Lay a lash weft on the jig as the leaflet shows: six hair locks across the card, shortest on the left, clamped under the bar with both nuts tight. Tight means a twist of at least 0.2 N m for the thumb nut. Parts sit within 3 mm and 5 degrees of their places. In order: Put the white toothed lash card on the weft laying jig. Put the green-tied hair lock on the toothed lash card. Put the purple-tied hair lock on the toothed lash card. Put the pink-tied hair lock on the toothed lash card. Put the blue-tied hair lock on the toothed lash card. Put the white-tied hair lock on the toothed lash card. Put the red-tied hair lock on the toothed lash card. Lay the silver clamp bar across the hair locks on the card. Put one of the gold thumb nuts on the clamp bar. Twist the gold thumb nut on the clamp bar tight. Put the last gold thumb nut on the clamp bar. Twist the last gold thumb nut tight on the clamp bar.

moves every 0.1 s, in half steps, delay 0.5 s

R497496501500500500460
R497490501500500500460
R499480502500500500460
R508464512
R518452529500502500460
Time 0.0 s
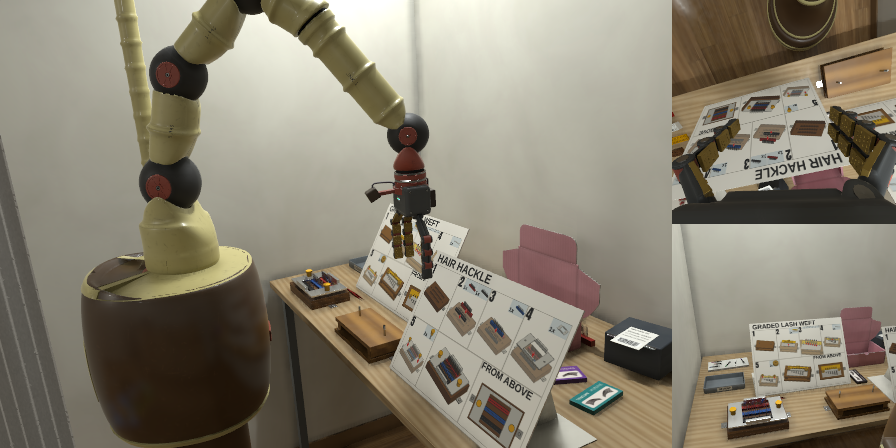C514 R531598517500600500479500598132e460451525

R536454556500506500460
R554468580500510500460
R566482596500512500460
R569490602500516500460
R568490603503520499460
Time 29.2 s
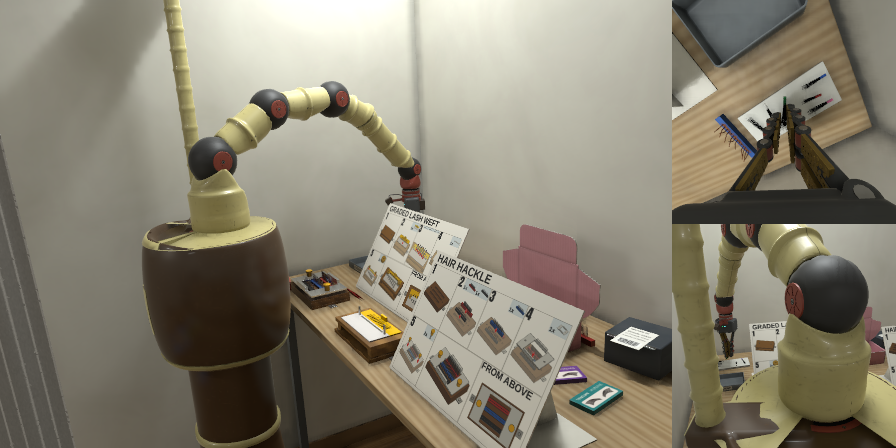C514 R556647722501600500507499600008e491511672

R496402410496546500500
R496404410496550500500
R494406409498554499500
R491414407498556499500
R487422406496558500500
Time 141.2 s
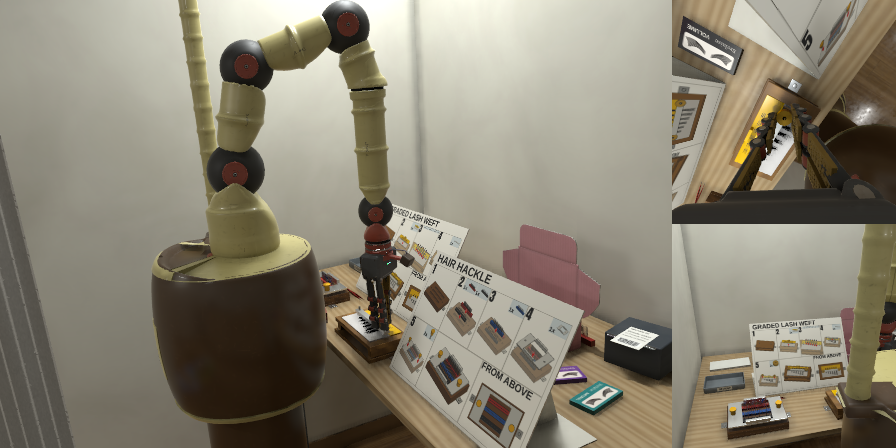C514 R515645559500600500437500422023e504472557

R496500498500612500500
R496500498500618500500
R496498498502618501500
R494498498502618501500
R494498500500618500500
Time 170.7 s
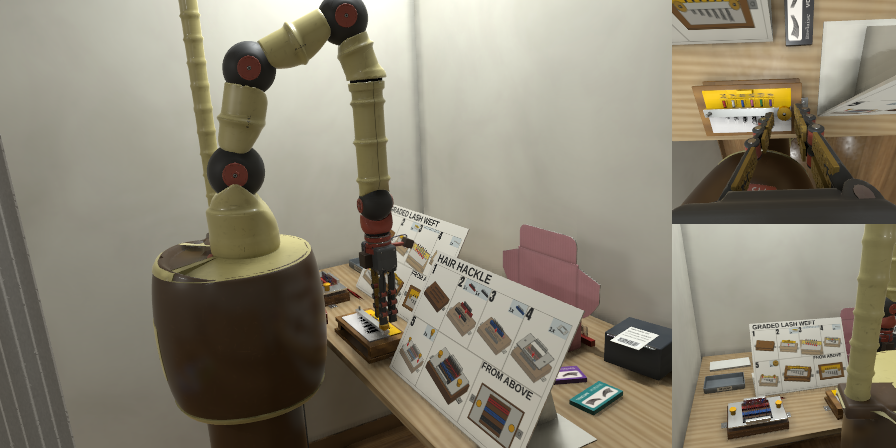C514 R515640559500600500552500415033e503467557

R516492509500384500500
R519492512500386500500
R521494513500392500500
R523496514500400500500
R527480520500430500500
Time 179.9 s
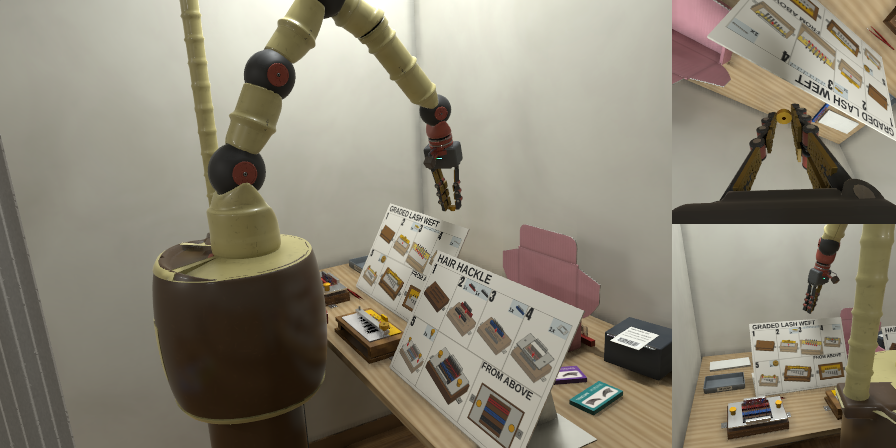C514 R571589626516596525413501549023e492450575

R434540466499418502500
R433544464499418502500
R433548464500420500500
R435550464500422500500
R434552466500422500500
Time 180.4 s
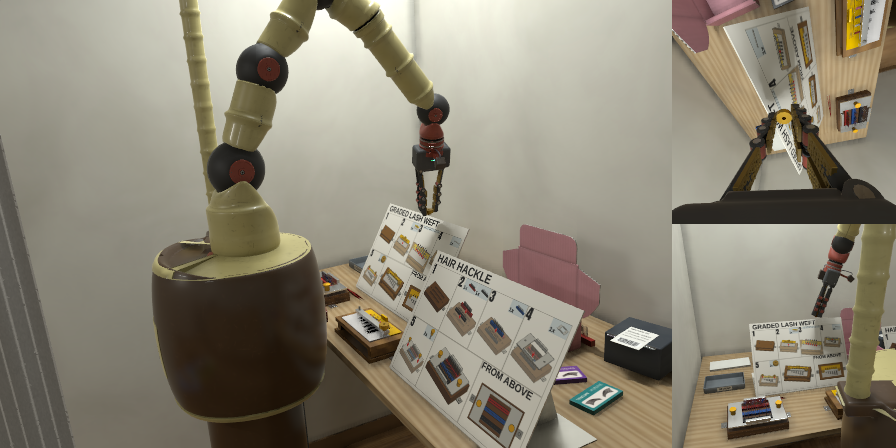C514 R553590617494596529403501476023e491447569

R430556465500424500500
R427560461498428499500
R425562461498430499500
R439550469500446500500
R465528479500472500500
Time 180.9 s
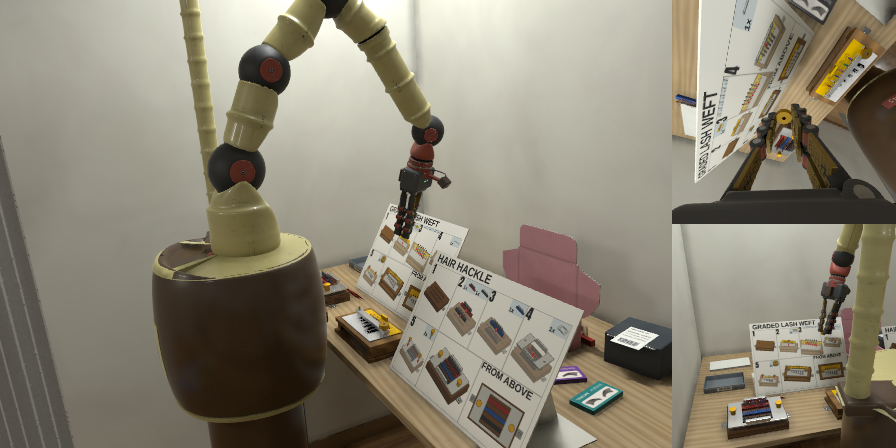C514 R536603608476596517446501416023e496452572

R483512489501488498500
R485510489500492500500
R485512489500492500500
R484510491500492500500
R484510491500492500500
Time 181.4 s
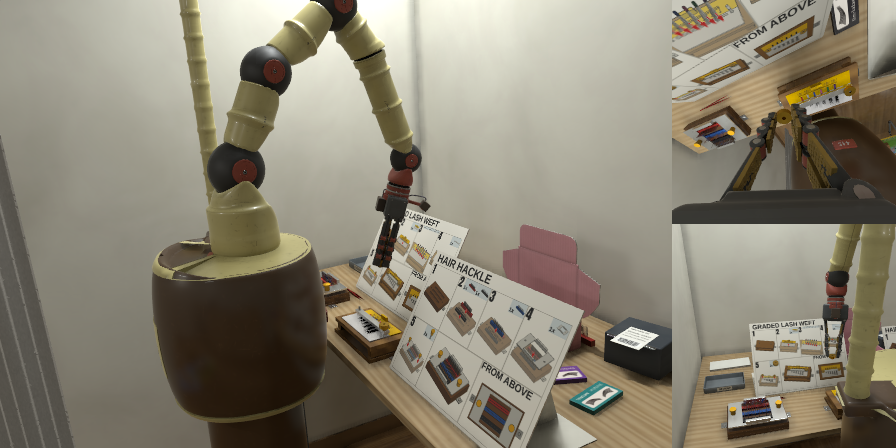C514 R517620599471596498507500400023e499458580

R484510491500492500500
R486510492500492500500
R486508492500490500500
R485510489500490500500
R483514489500492500500
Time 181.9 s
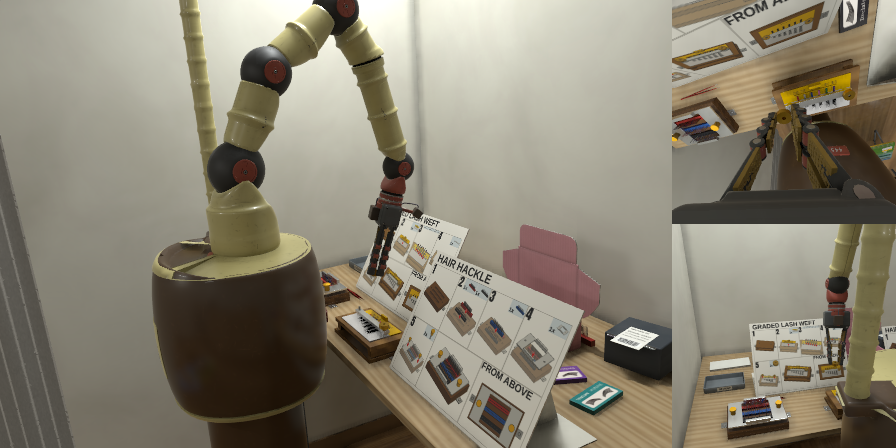C514 R513624597471596495517500401023e500460582

R480520490500492500500
R479522489501492498500
R477524488503494499500
R477524488502494501500
R479526487502494501500
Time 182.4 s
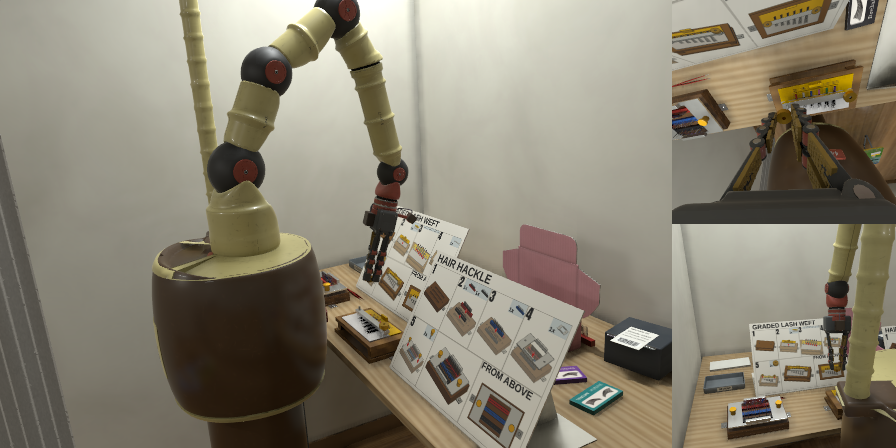C514 R510627595472596493526500403023e500461583

R485526489
R492522492
R495514496
R497508497
R499504497
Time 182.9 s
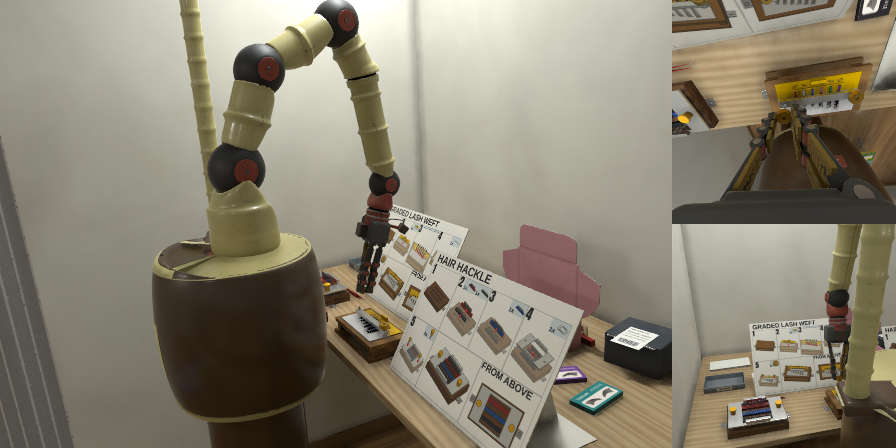C514 R504635593472596490532499405023e498467584

hold
hold
hold
hold
R499500497502498501500
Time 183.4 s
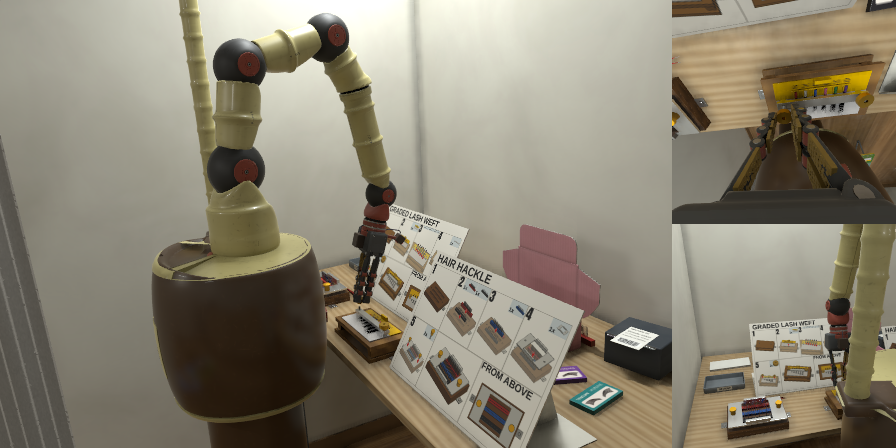C514 R502641592472596490533499406023e492475581

R498504499
R496506498
R497506497
R499506497
hold
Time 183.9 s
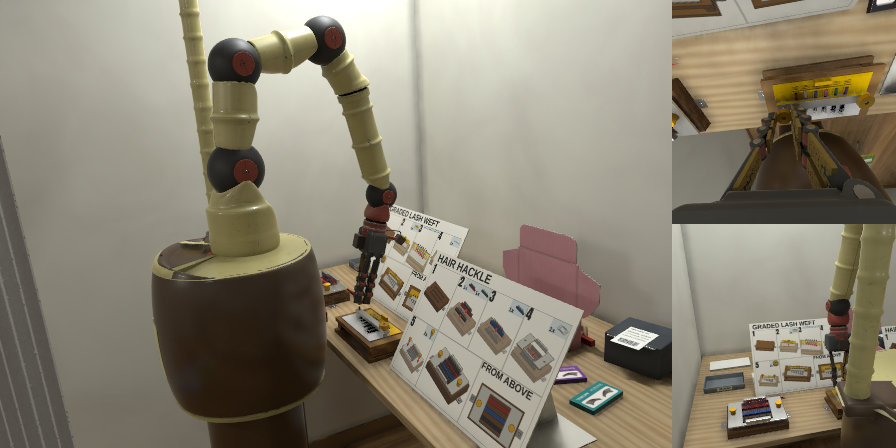C514 R502641592473596490533500406023e491476580

R500502500
Re431542457
hold
hold
R501498498
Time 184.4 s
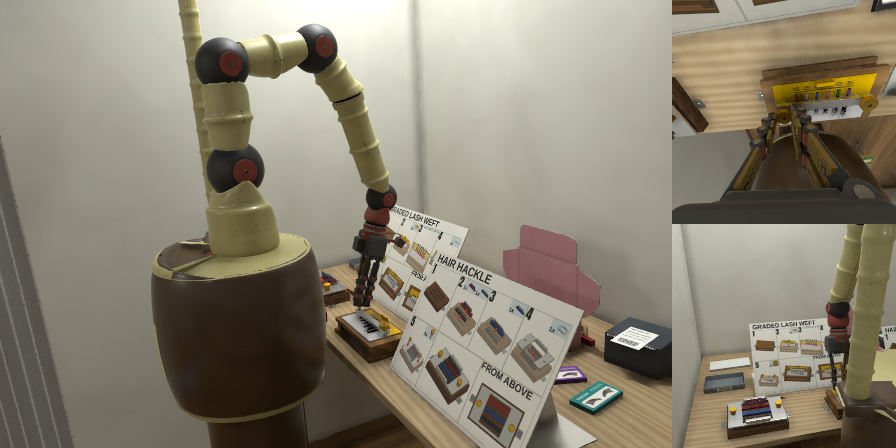C514 R502643591472595490534500406023e486480577

R500502500501500498514
R500502500501500498508
hold
hold
hold
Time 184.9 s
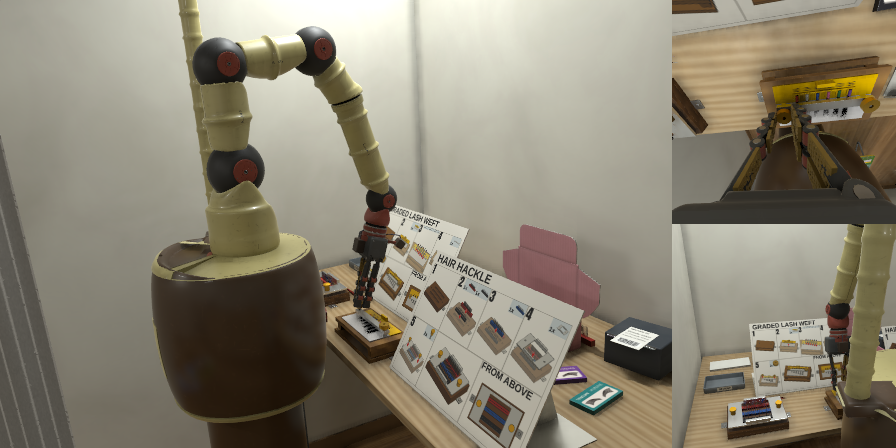C514 R502644591472596490534500406023e485481576

hold
R497496497503500499500
R496496494506500492500
R496498494508500482500
R492500494511500474500
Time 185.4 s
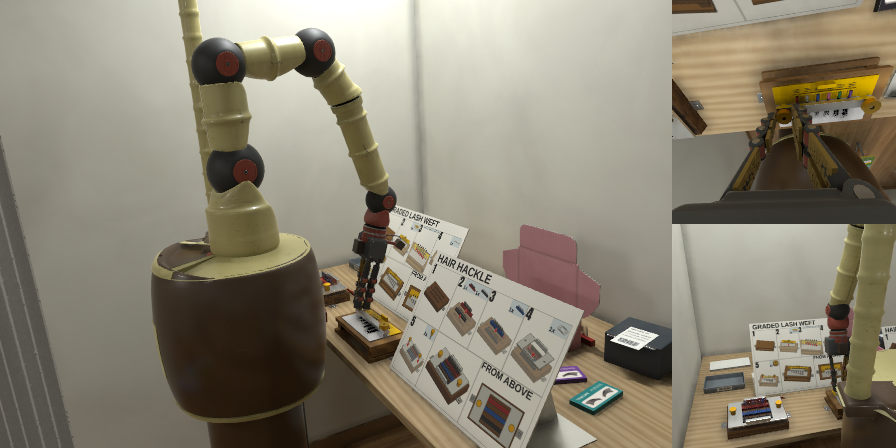C514 R502644592473596490534500406027e484482576

R492500499511500472500
R494498498509500473500
R494498498507500479469
R496498498505500487500
hold
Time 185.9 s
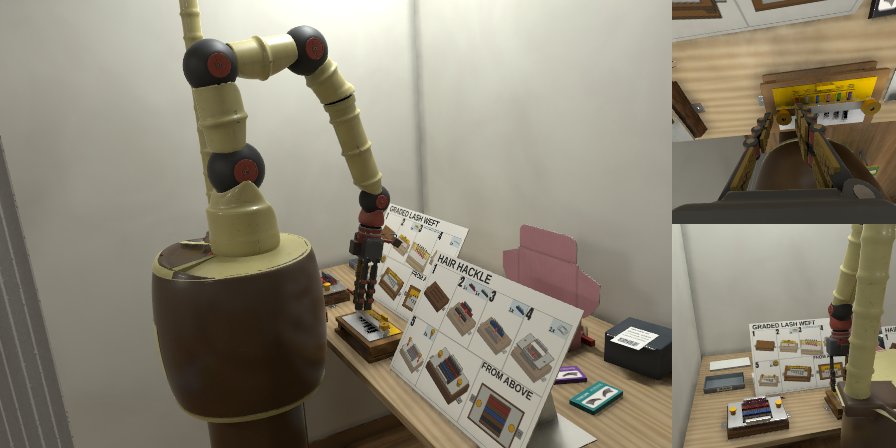C514 R502645591482598494534501406033e480481574

hold
hold
hold
hold
R499500502
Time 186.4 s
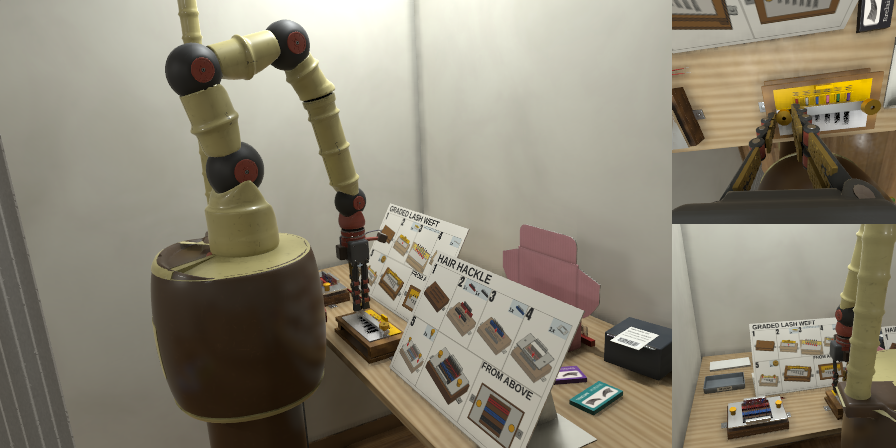C514 R501645591500600501534501406024e471477570

R500502500500506500500
R500502500500544500500
R500502500500586500500
R498502499501608503500
R498502499502616501500
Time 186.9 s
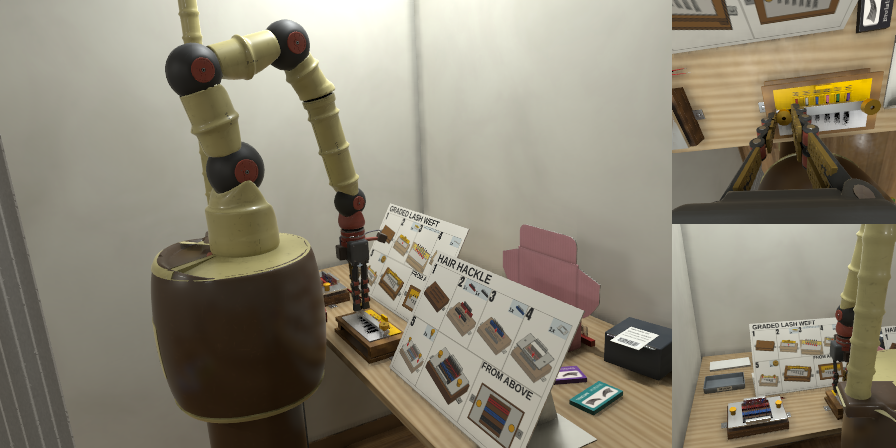C514 R501645591500600501534500406023e470477570

R498502499500620500500
R498502499502620501500
R498502499502620501500
R498502499501620503500
R498502499501620503500
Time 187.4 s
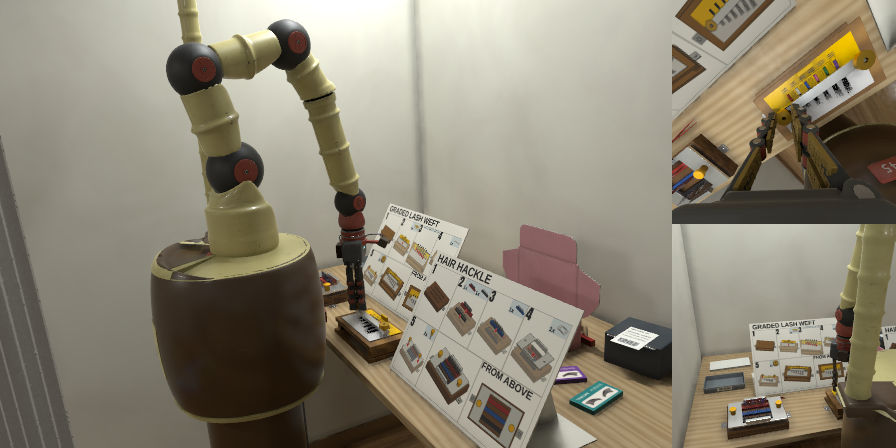C514 R501645591500600501471501404023e471477570

R498502499502620501500
R498500499499620502500
R498500499501620503500
R496500498502620501500
R496500498502620501500
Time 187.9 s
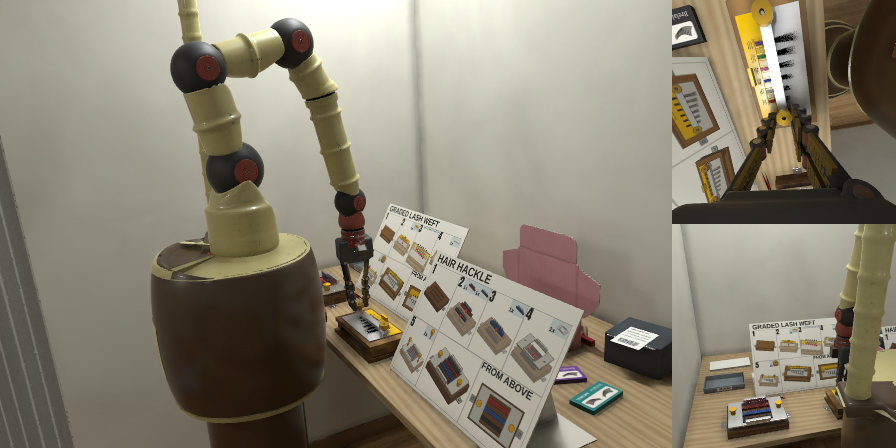C514 R501645591500600500401501483023e473477572

R496500498501620503500
R496500498501622503500
R496500500502622501500
R496500500502620501500
R496500500502620501500
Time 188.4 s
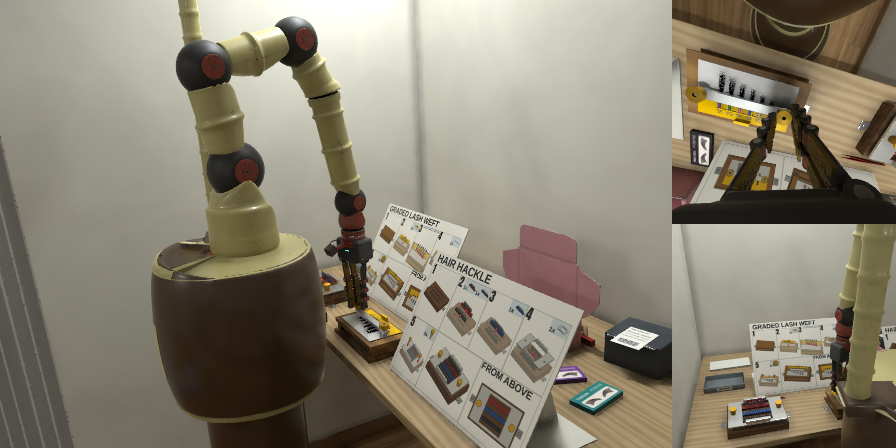C514 R501645591501600500441500581023e475476573

R496500500502620501500
R496498500502620501500
R496498500502620501500
R497498501502620501500
R497498503502620501500
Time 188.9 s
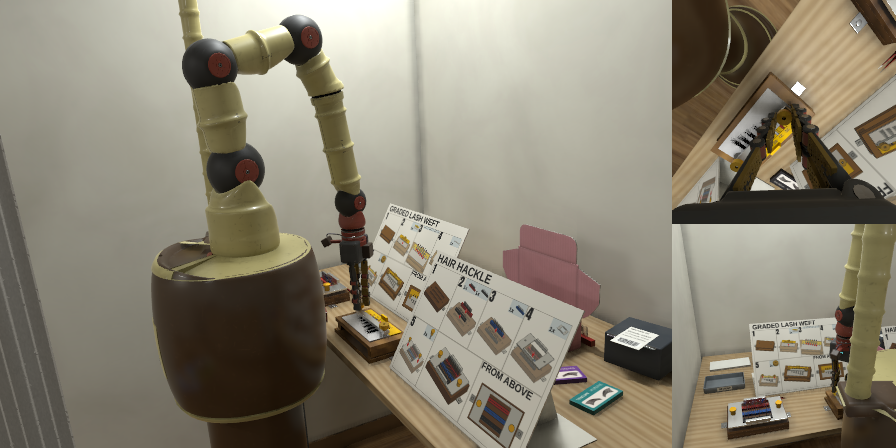C514 R501645591500600500547500588023e478475575

R497498503502620501500
R497498501502616501500
R497498501502580501500
R499498502500534500500
hold
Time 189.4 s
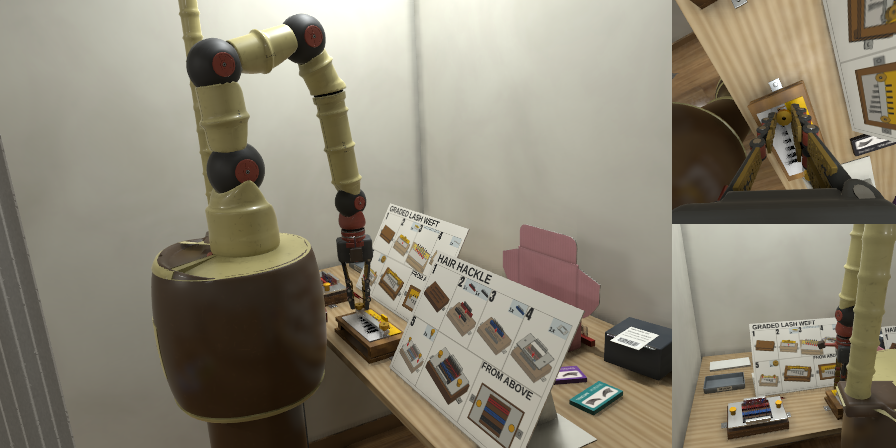C514 R501645591500600500600500497023e479474576

hold
hold
hold
hold
R497498501502496501514
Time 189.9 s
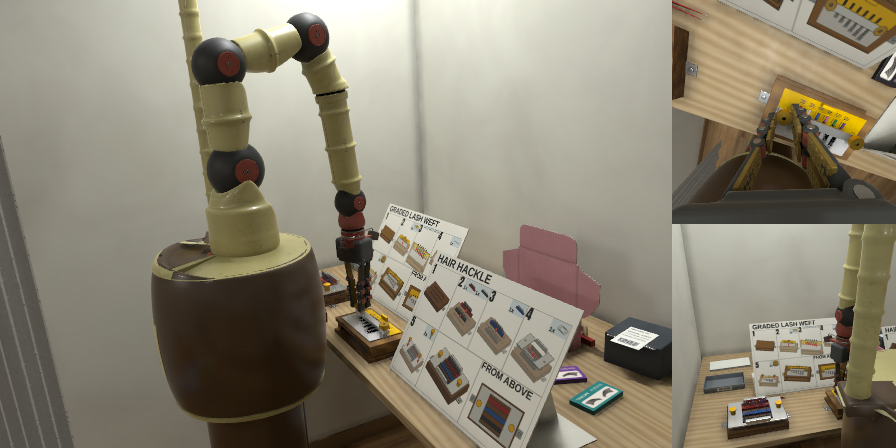C514 R501645591500600500575500434023e482474578

R497498501502486501508
R499498502500446500500
R499498502500404500500e497506497
R499498502502386501500
R497498501502382501500
R497498497500382500500
R498498495500382500500
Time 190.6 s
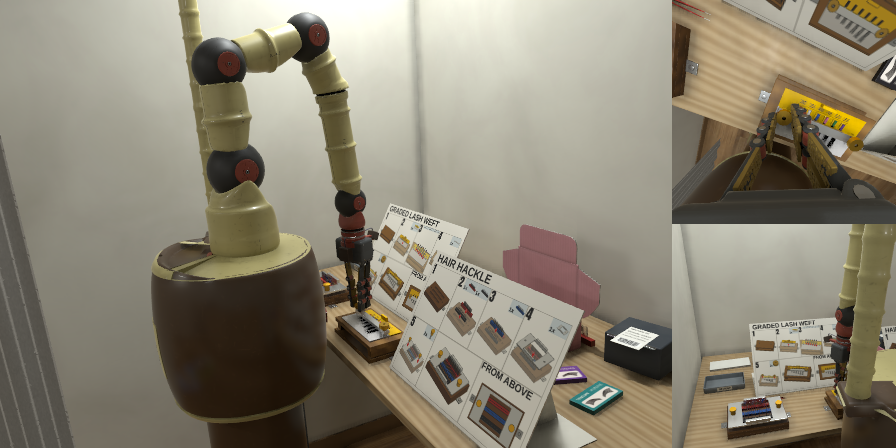C514 R501645591500600500578500437023e482474578

R499496497500382500500
R499496497500384500500
R499498497500382500500
R499498497500382500500
R499498497500384500500
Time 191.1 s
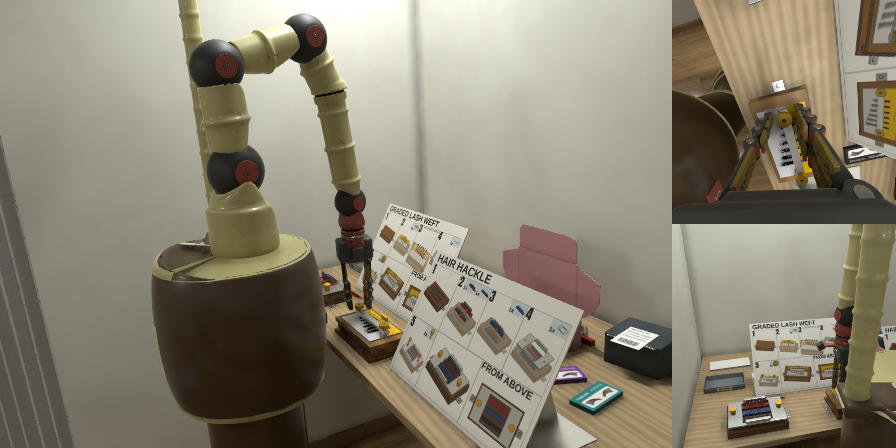C514 R501645591500600500595500531033e480474577

R499498497500384500500
R499498497500382500500
R499496497500382500500
R497496497500384500500
R499496497501384498500
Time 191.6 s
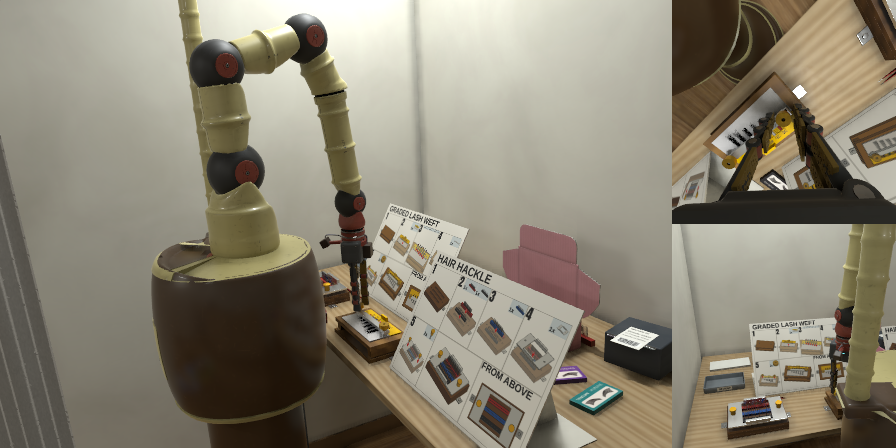C514 R501645591500600500515500599031e481474577

R499498497501382498500
R498498499500382500500
R500498500500382500500
R500496500500382500500
R499496497501384498500
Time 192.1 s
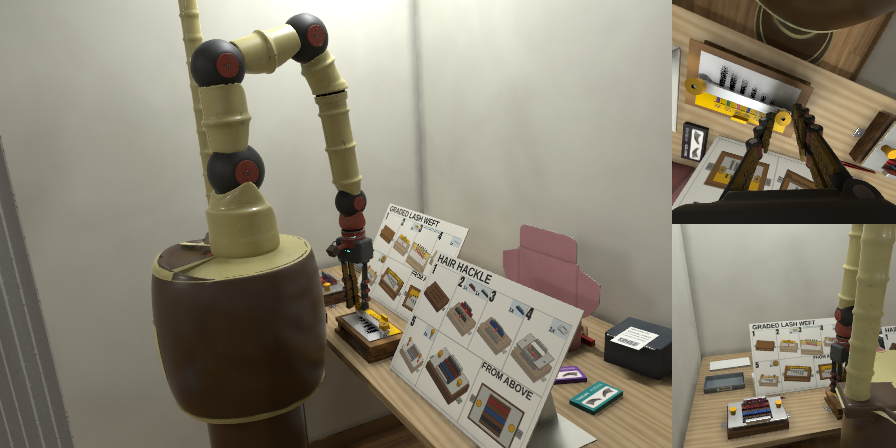C514 R501645591500600500419500559031e481474577

R499496497501384498500
R499498497500384500500
R499498497500382500469
R499498497500382500500
R497496497500390500500
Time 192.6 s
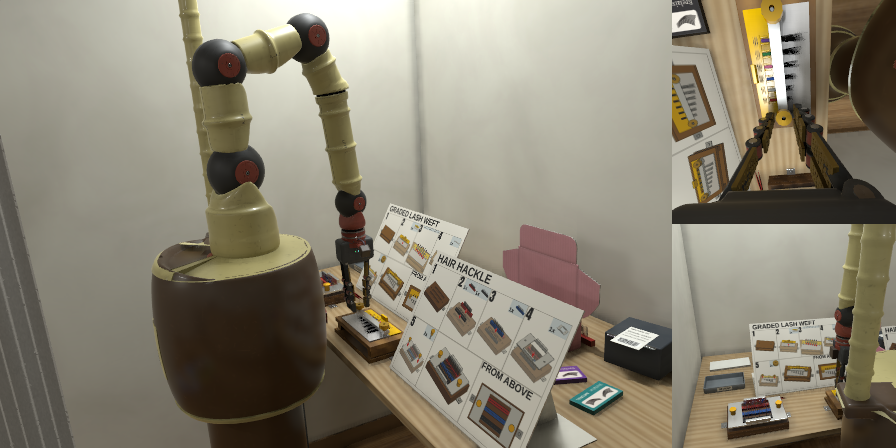C514 R501645591500600500411500454031e482474578

R498496499500428500500
R498498499500478500500
R498498499503542499500
R498498499503592499500
R498498499500614500500
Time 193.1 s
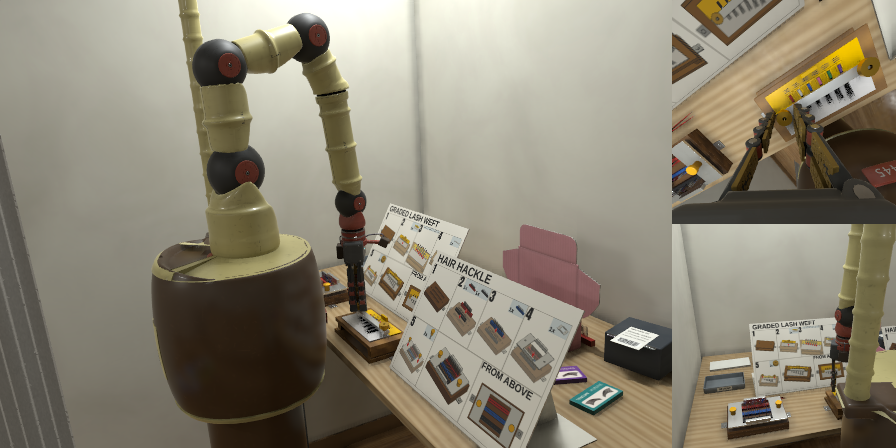C514 R501645591500600500501500400031e482474578

R498498499499618502500
R498496499501620503500
R498496499502620501500
R498496499500618500500
R496496498499618502500
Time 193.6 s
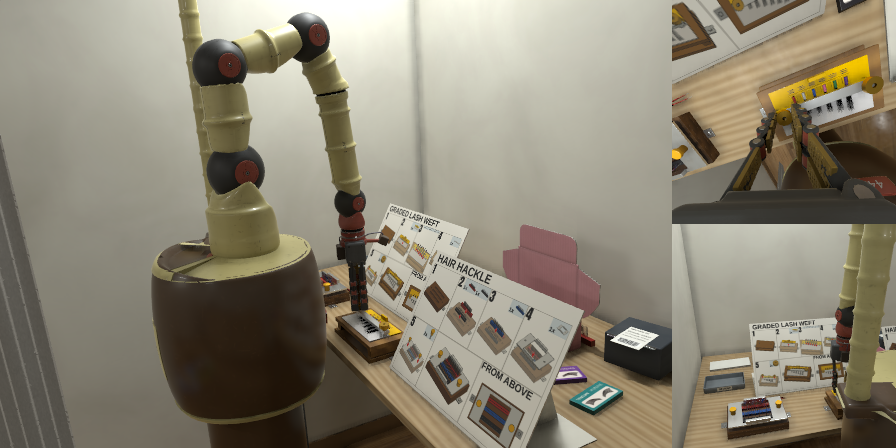C514 R501645591500600501499501400023e482474578

R496496498501618503500
R496496498501618503500
R496498498501618503500
R496498498501618503500
R496498498502618501500
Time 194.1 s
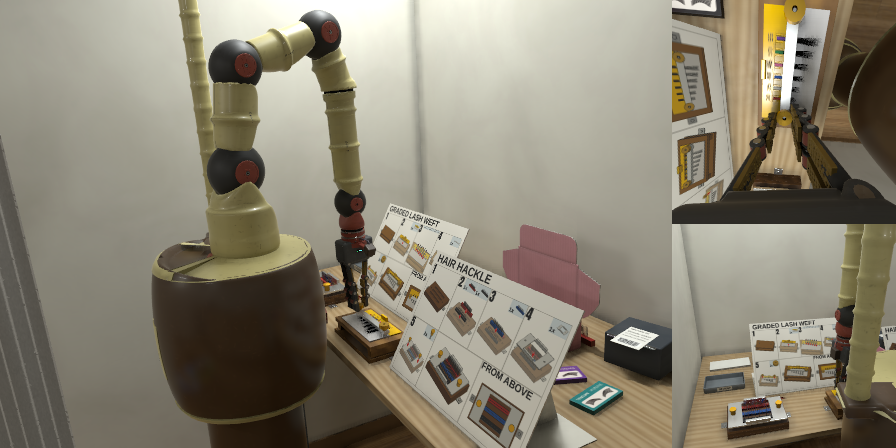C514 R501645591501600501410501457023e490472584

R496498500502620501500e501502498
R496498500502620501500e503502499
R496498500504618502500e503502499
R496498500504618502500e503502497
R496496500502618501500e503502499
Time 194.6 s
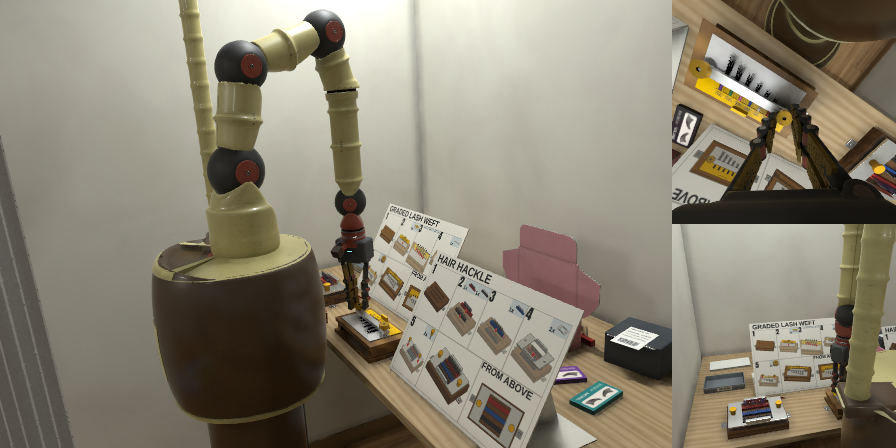C514 R501645591501600500421501561023e491472584

R495498502502618501500e503502499
R497498503504618502500e503502499
R497498503503618499500e503502499
R497498501503618499500e501502498
R497498501503618499500e503502499
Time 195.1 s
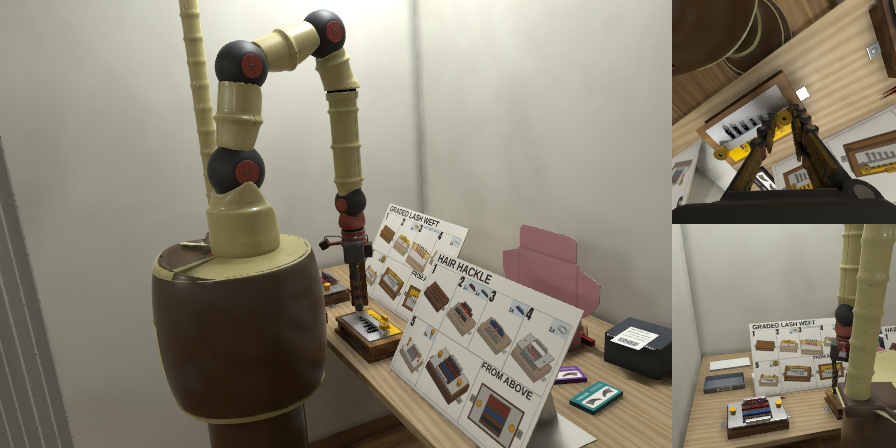C514 R501645591500600499520501598023e491472585

R497498501503618499500e503502499
R497498501503618499500e503502499
R499498502503610499500e502502501
R499498502503570499500e504502502
Re429516451
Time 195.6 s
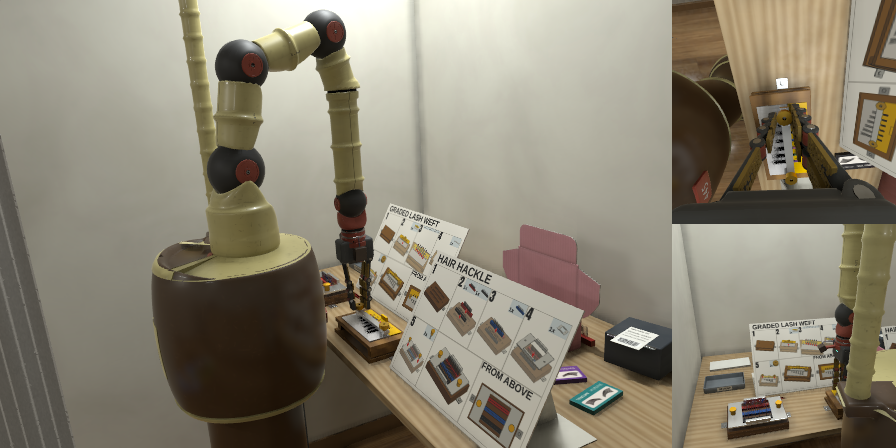C514 R501646591500600499597500525023e491472585

Re429516451
R500496500500500500500e429516451
Re429516451
Re429516451
Re429516451
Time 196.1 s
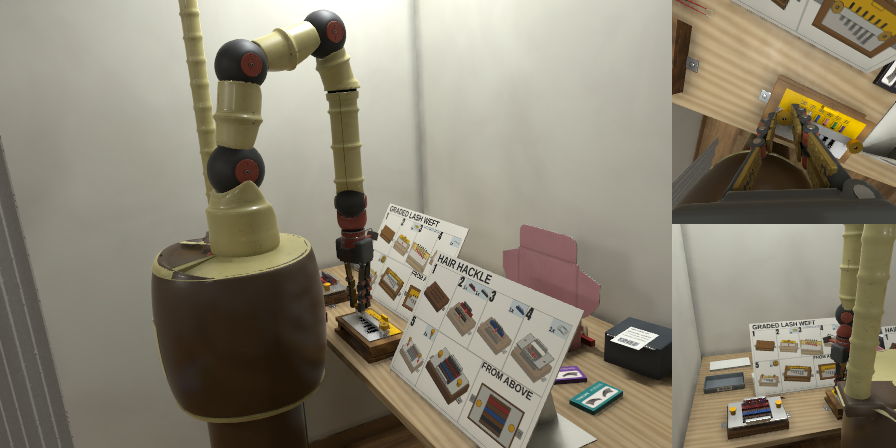C514 R501646591500600500576500435023e491472584

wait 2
R500496500501496498515
R500496500503484499508
R500496500503444499500
R499496502501404498500
R499496502501386498500
R498498499500382500500
